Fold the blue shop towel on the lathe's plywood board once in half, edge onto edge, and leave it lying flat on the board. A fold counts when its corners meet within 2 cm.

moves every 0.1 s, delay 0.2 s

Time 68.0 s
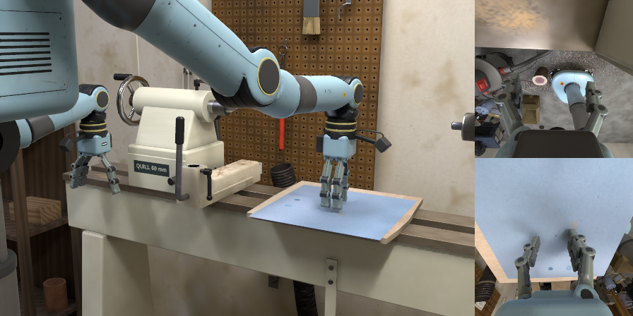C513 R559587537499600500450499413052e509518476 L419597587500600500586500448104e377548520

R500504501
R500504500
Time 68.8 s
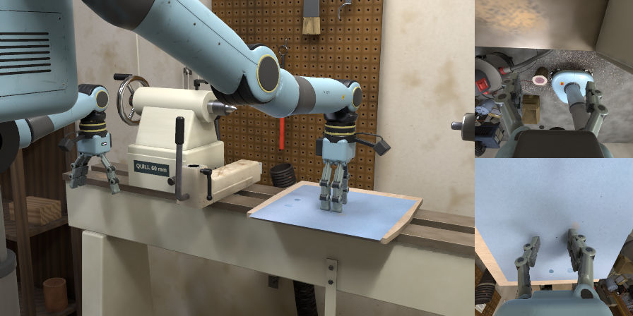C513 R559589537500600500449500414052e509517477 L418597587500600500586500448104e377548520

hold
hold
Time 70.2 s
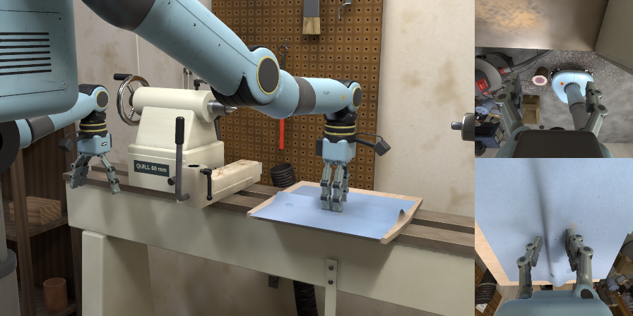C513 R559589537500600500449500414042e509518477 L419597587500600500586500448104e377548520

hold
R500501499500499500500
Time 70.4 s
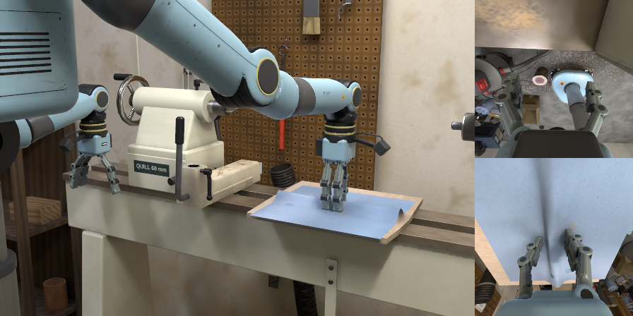C513 R559589537500600500449500414041e509518477 L419597587500600500586500448104e377548520

hold
hold
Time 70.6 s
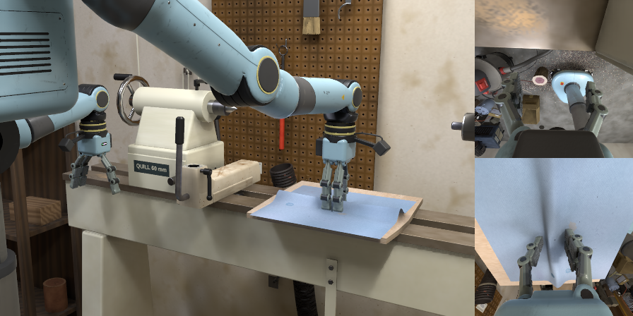C513 R559589537500600500448500414041e509518477 L419597587500600500586500448104e377548520

R500502500500501500494
R500502500500501500490
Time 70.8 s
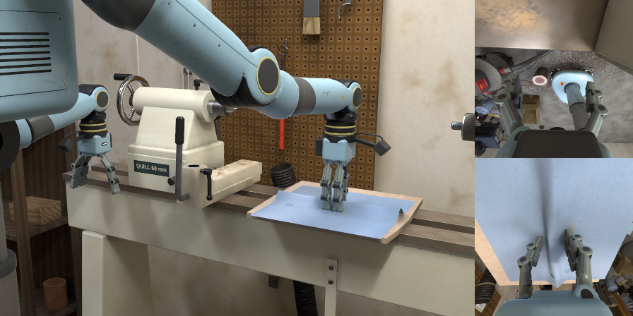C513 R559589537500600500449500414040e509518477 L419597587500600500586500448104e377548520

hold
R499502499500499500490
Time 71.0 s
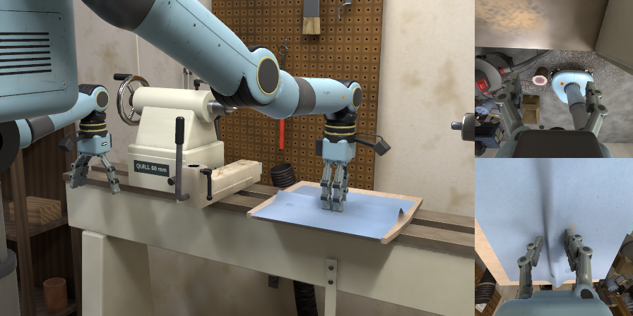C513 R559589537500600500449500414040e509518477 L418597587500600500586500448104e377548520

R499502499500500500490
R500502499500501501490
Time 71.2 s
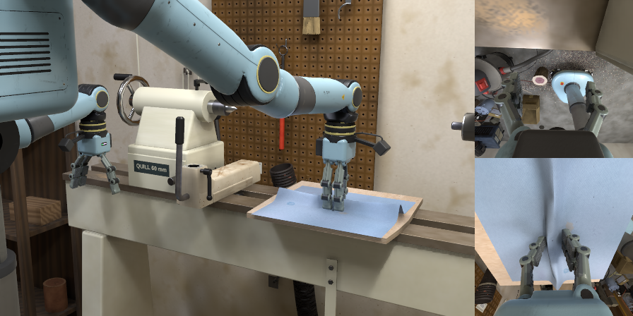C513 R559589537500600500449500414031e509518477 L418597587500600500586500448104e377548520

R500502499500500501496
R500502499500499500495
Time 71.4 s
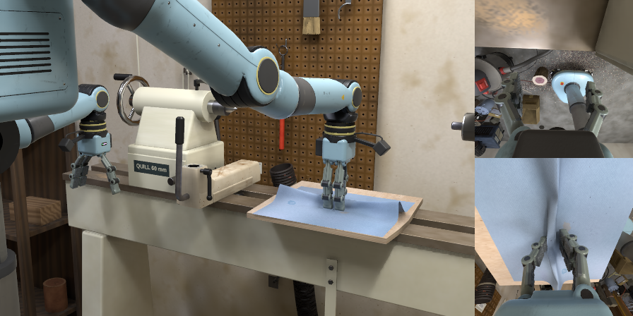C513 R559589537501600500449500414021e508518477 L419597587500600500586500448104e377548520

hold
R499502499499501500492
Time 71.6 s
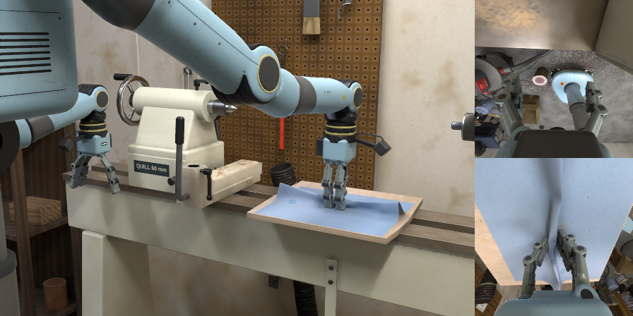C513 R559589537500600500449500414015e509517477 L418597587500600500586500448104e377548520

R499501500499500500496
R500501500
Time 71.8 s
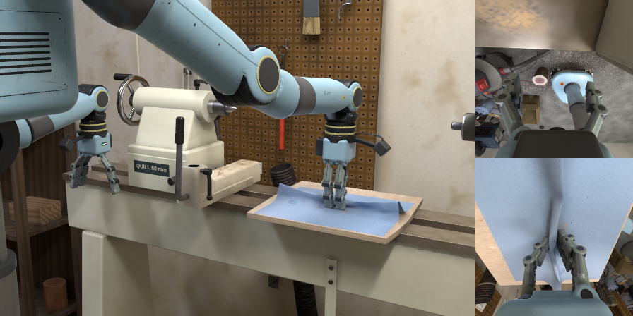C513 R559589537500600500449500414011e509518477 L418597587500600500586500448104e377548520

R500501500500500500495
hold
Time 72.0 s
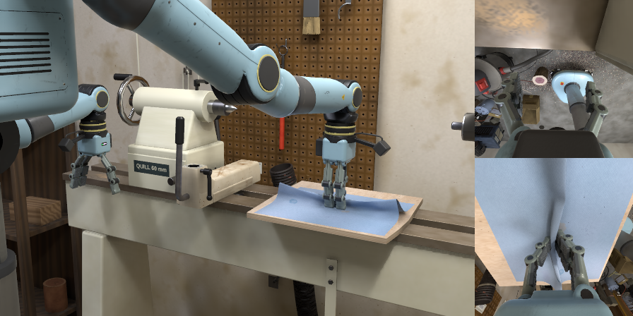C513 R559589537500600499449500414005e509517477 L419597587500600500586500448104e377548520

R499501499
hold
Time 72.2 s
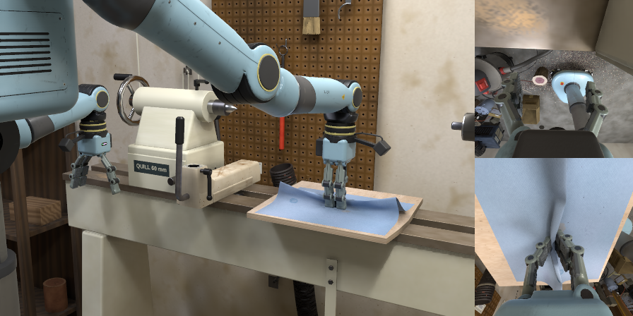C513 R559589537500600499449500414003e509517477 L419597587500600500586500448104e377548520

hold
R500501499500499500500
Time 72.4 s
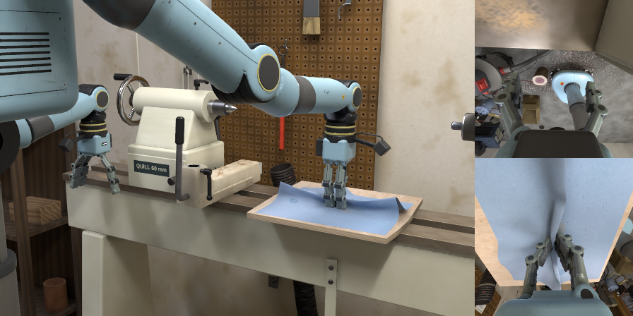C513 R559589537500600499449500414002e509517477 L419597587500600500586500448104e377548520

hold
hold
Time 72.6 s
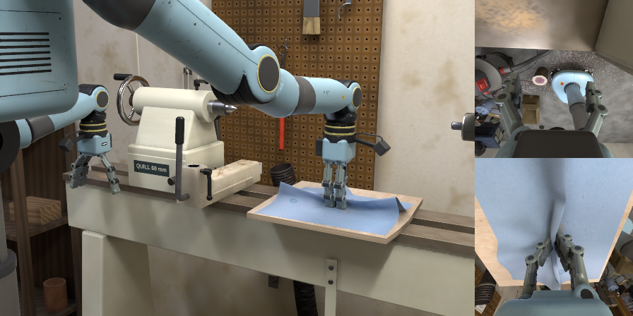C513 R559589537500600500449500414002e509517477 L419597587500600500586500448104e377548520

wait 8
R500497499
R500492499501501501500
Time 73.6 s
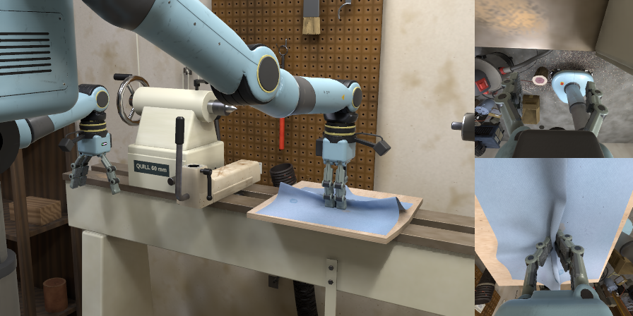C513 R559589537500600500450500414002e509517477 L419597587500600500586500448104e377548520

R500486499
R500481499500500500500
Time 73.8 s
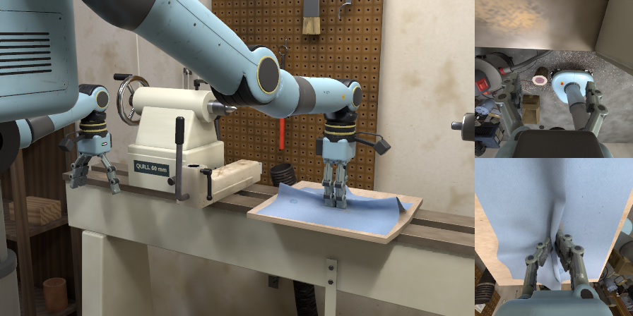C513 R559588537500600500449500414002e509518477 L419597587500600500586500448104e377548520

R500475500
R500471500
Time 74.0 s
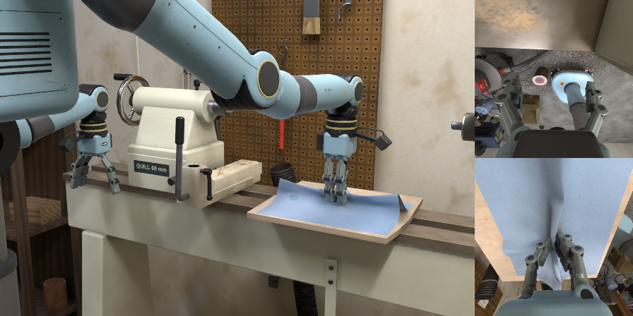C513 R559585537500600501449500414002e509519476 L419597587500600500586500448104e377548520

R499470499
R499470499
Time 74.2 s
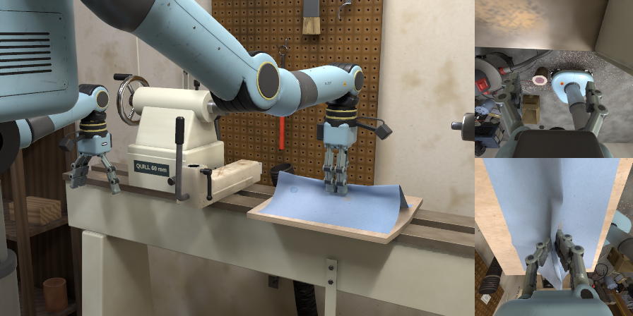C513 R560577537500600501449501414002e509520475 L419597587500600500586500448104e377548520

R500471501
R501472502
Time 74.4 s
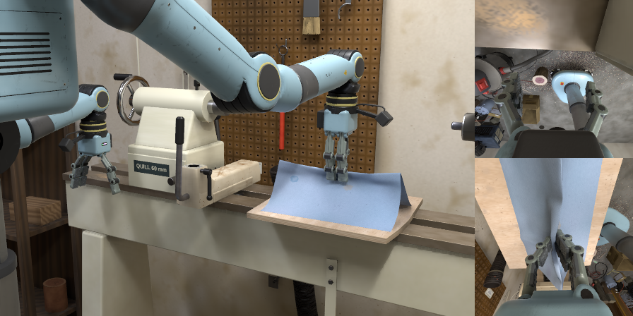C513 R559573537500600501449501414002e509520474 L419597587500600500586500448104e377548520

R502475504
R504478506
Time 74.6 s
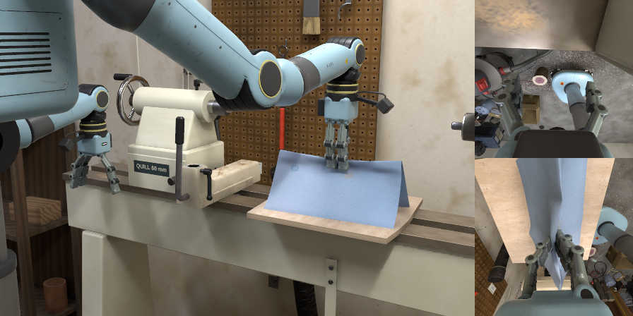C513 R560566537500600501449501414002e509519475 L419597587500600500586500448104e377548520

R506483510501500500500
R507487513502500499500
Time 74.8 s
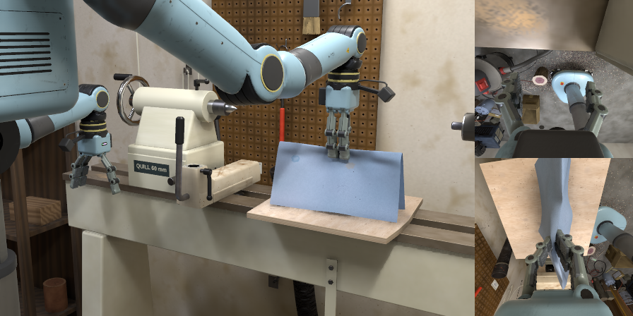C513 R560561538500600500449500414002e510517476 L419597587500600500586500448104e377548520

R508492515503500498500
R509496516504500497500
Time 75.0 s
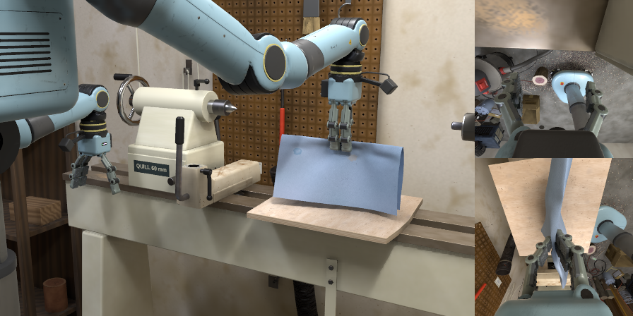C513 R562558540500600501449501414002e511513478 L419597587500600500586500448104e377548520

R509499515504500497500
R509502513504500497500
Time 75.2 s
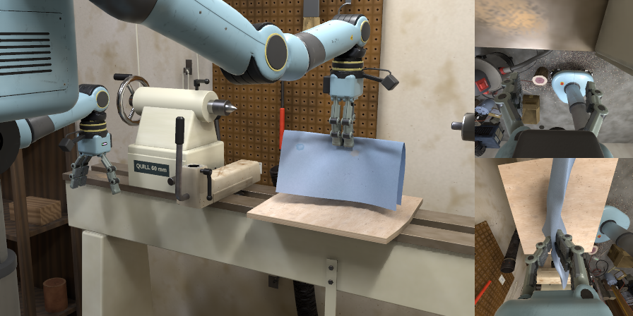C513 R563557544501600503449504414002e512509480 L419597587500600500586500448104e377548520

R507503510504500498500
R505503508
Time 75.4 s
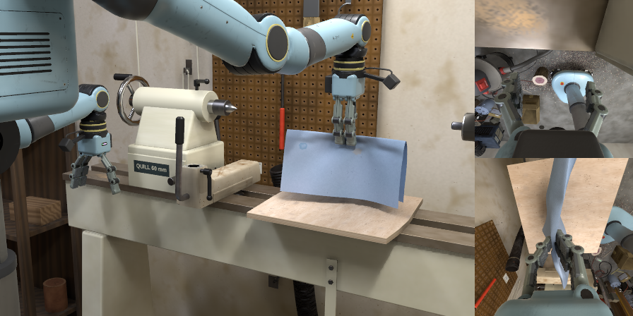C513 R565557547503600506449507414002e512505482 L419597587500600500586500448104e377548520

R503503504502500499500
R501501502501500499500
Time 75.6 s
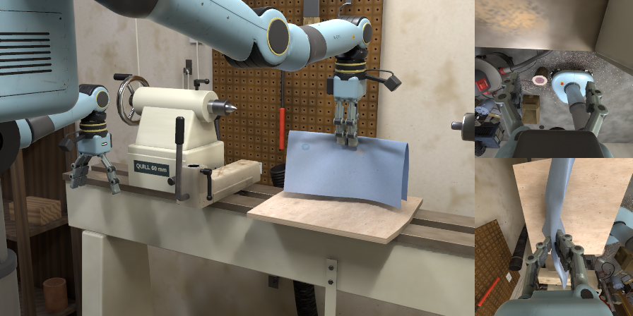C513 R567558549504600508449509414002e513503483 L419597587500600500586500448104e377548520

hold
hold
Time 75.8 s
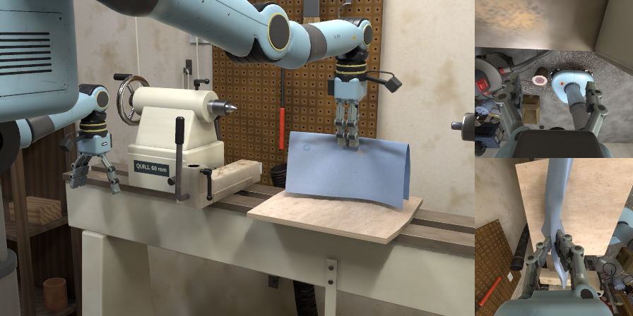C513 R567558550505599509449511414002e513501484 L419597587500600500586500448104e377548520

hold
hold
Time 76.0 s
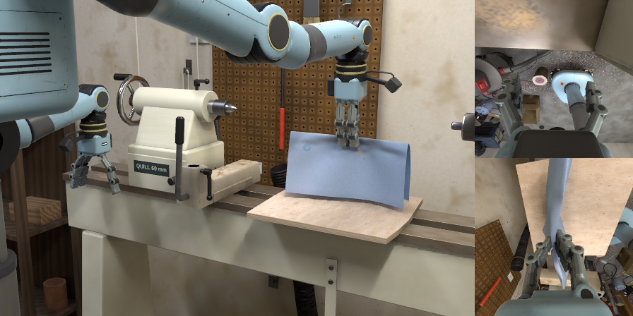C513 R567558550505599509449511414002e513501484 L419597587500600500586500448104e377548520

hold
hold
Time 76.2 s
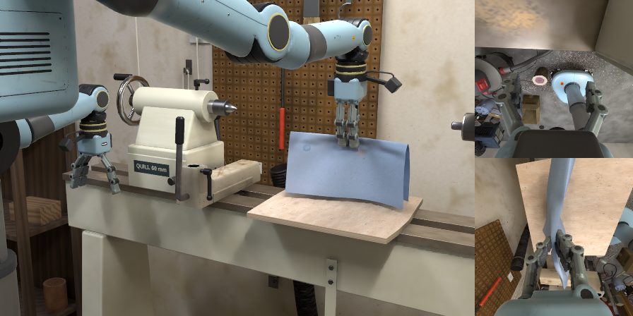C513 R567558550505599509449511414002e513501484 L419597587500600500586500448104e377548520

hold
hold
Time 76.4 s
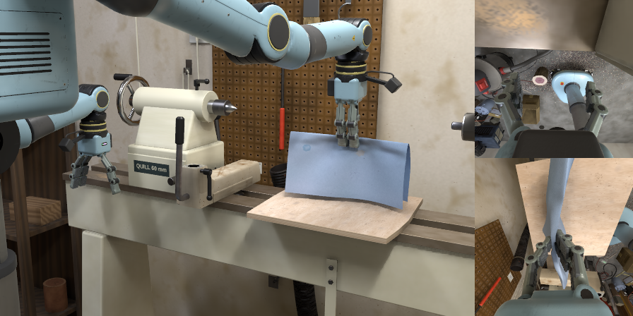C513 R567558550505599509449511414002e513501484 L419597587500600500586500448104e377548520

hold
hold
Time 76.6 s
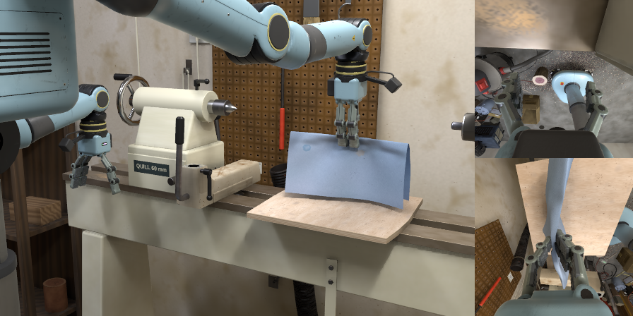C513 R567558550505599509449511414002e513501484 L419597587500600500586500448104e377548520

hold
hold
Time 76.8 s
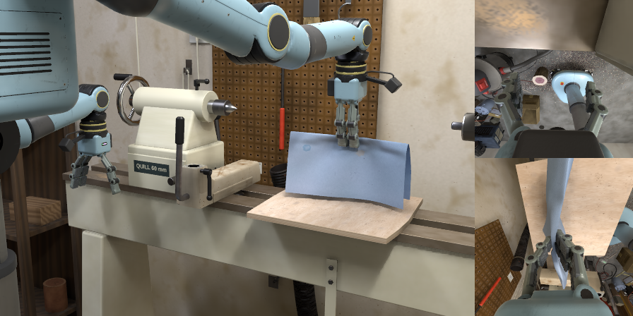C513 R567558550505599509449511414002e513501484 L419597587500600500586500448104e377548520

hold
hold
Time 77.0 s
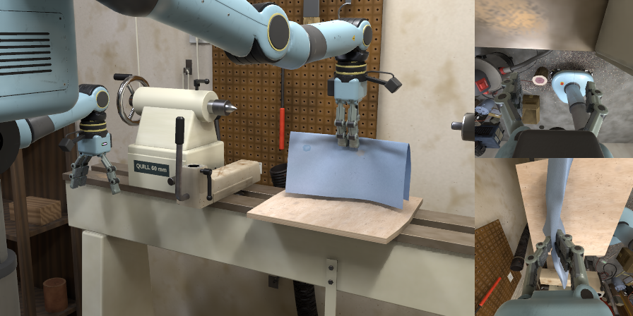C513 R567558550505599509449511414002e513501484 L419597587500600500586500448104e377548520

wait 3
R499502499
R498504497
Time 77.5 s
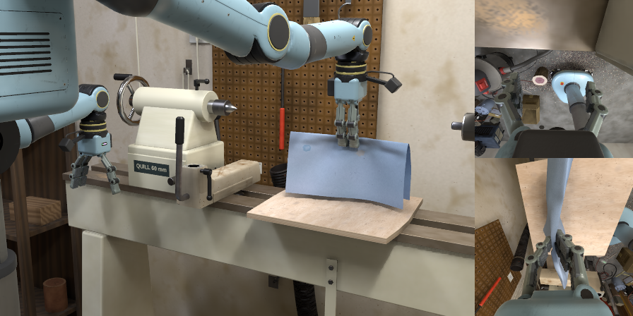C513 R567558550505599509449511414002e513501484 L419597587500600500586500448104e377548520

R496506494499500500500
R495507491498501501500
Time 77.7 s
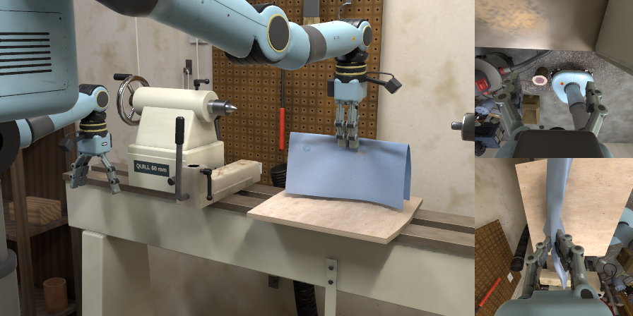C513 R567559550505599509449510414002e513503483 L419597587500600500586500448104e377548520

R493507488
R490506484500500500500
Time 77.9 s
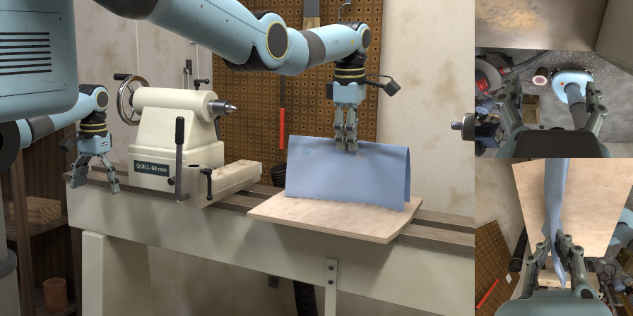C513 R566560548505600508449510414002e512504483 L419597587500600500586500448104e377548520

R488506480
R487506478501500499500
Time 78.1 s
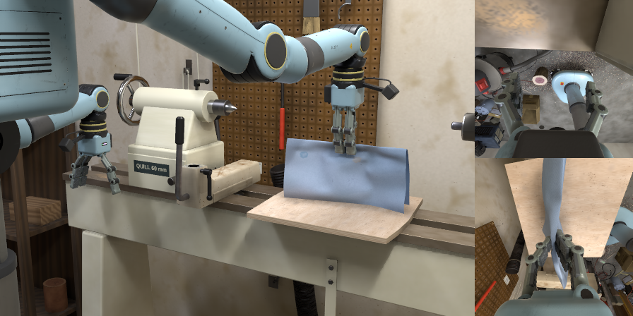C513 R565562546505600508449509415002e512509481 L419597587500600499586500448104e377548520

R487508478503500498500
R487512479506500497500
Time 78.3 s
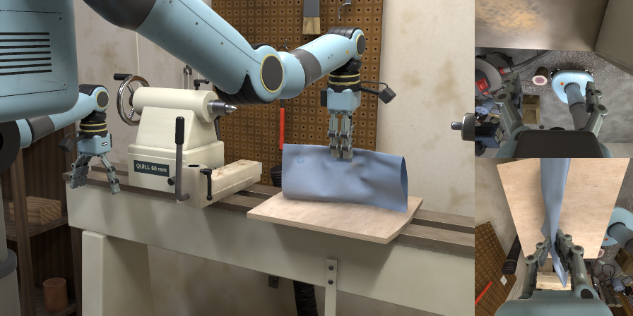C513 R562563541505599508449510415002e510517476 L419597587500600499586500448104e377548520

R488518479508500496500
R488522479511500494500
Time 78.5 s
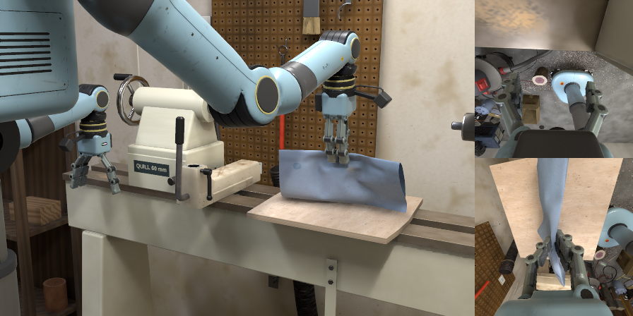C513 R559565537508599512449514415002e508525470 L419597587500600499586500448104e377548520

R488525480513500493500
R488526481515500492500
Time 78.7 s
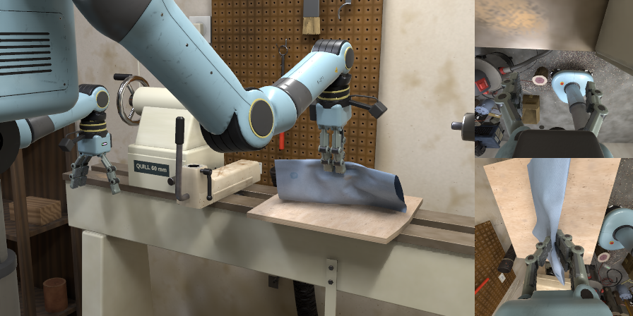C513 R557569532512598518450522416002e506533462 L419597587500600499586500448104e377548520

R489525482516500491500
R490522484516500490500
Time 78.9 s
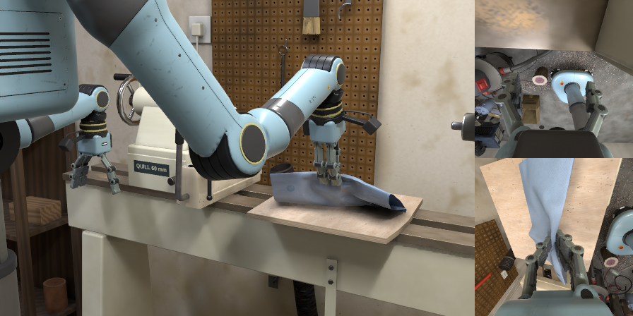C513 R554575528517594528451533419002e502541451 L419597587500600499586500448104e377548520

R491518487515499491500
R493514489513500493500
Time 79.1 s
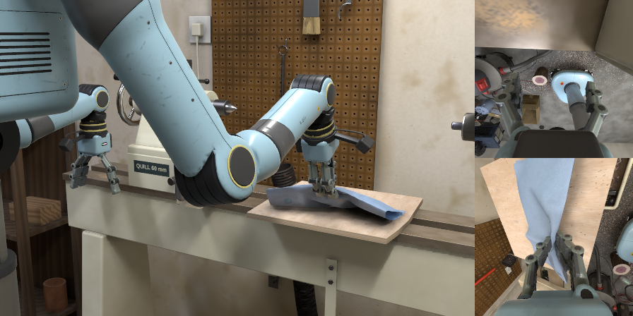C513 R552580524524589539454546424002e498547439 L419597587500600499586500448104e377548520

R496507493507500496500
hold
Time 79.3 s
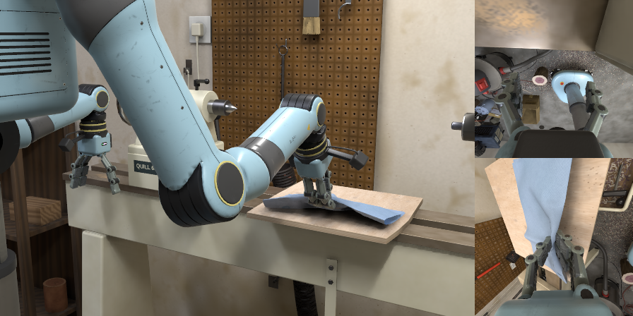C513 R550584522529583548458556429002e494551429 L419597587500600499586500448104e377548520

R500500500500500500500
hold
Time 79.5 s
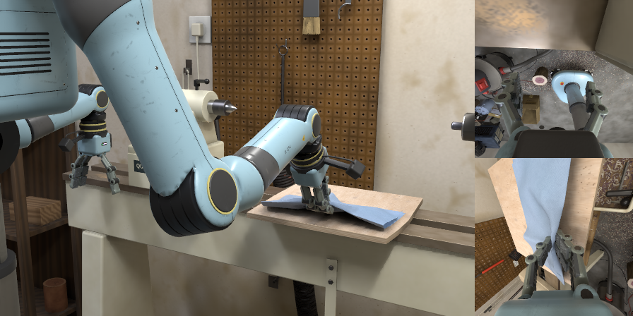C513 R550585521531580552459560431002e492552423 L419597587500600500586500448104e377548520

hold
hold
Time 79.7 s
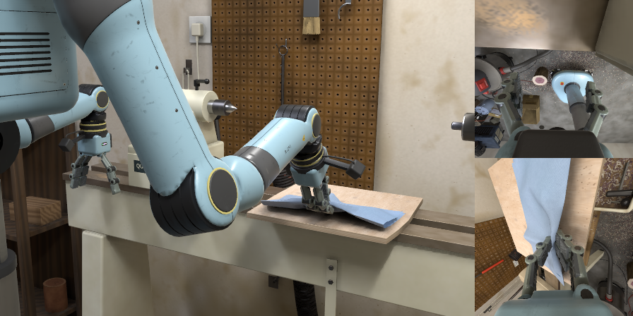C513 R550585521531580551459560431002e492552423 L419597587500600500586500448104e377548520

hold
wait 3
R500500500500500500522
